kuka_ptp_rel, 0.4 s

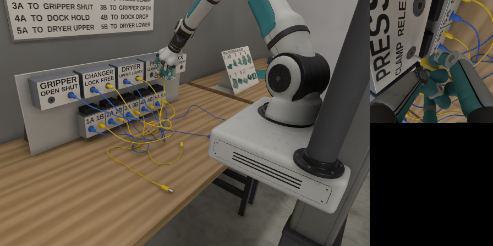R joints 25 40 89 -148 -33 -13, 715 -228 232, 45 10 -88, -73 61 -30, 29, tips 0 28 99, 9 -7 145, 16 22 108, -10 7 145, 15 4 119. Torso joints 784. Base. Camera -81 675 593, 51 -74 -45, -80 -60 9

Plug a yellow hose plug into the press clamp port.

PTP_REL {A1 -0.38, A2 2.05, A3 -4.55, A4 -5.75, A5 -5.23, A6 4.85}
GRIP(25.6)
